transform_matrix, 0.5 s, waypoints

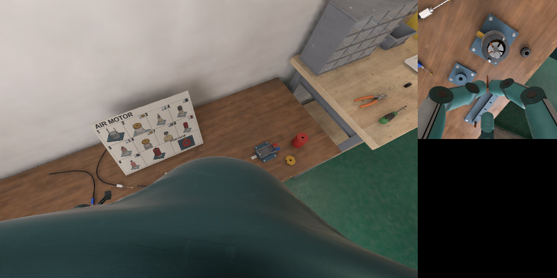R 49 377 169, -1 0 -100, -83 -56 1, 28, tips 0 -10 152, 9 5 152, -40 23 152. Base. Camera 91 9 868, 44 6 -90, 14 -99 0
matrix: 0.562 -0.827 -0.008 0.049 -0.827 -0.562 0.001 0.377 -0.006 0.006 -1.000 0.169; gripper: 0.028; thumb: 0.000 -0.010 0.152; index: 0.009 0.005 0.152; middle: -0.040 0.023 0.152
base: 0.000 0.000 0.000

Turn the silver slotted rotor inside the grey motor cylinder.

matrix: 0.233 -0.973 -0.002 0.082 -0.973 -0.233 -0.006 0.335 0.005 0.003 -1.000 0.161; middle: -0.040 0.023 0.153
